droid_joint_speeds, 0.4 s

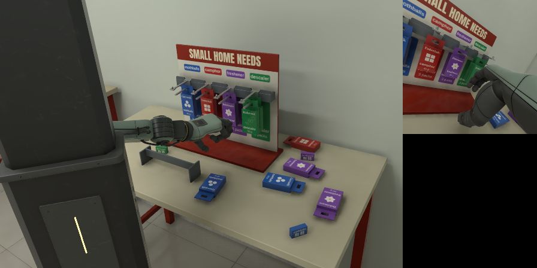R joints 79 -19 97 50 -20 -41, 249 -404 892, 37 -36 -86, 21 -86 46, 69, tips 19 12 149, 31 100 150, 8 100 150, -13 49 79. Torso joints 818. Base. Camera -857 -204 1522, 87 -12 -47, -18 -98 -9

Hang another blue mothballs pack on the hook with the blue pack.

[0.15, 0.04, 0.06, -0.09, -0.42, -0.49, 0.40, 0.000, 0.000, 0.000, 0.000, 0.000, 0.000, 0.000, 0.000, 0.000, 0.000, 0.000, 0.000, 0.000, 0.000, 0.000, 0.000]
